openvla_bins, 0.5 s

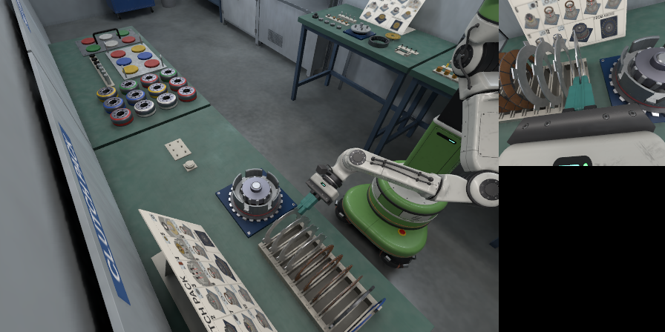R 167 143 854, -71 70 4, -57 -62 54, 2. Base. Camera 1721, 1 -66 -75

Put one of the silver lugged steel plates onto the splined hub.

128 110 107 127 128 128 1 128 128 128
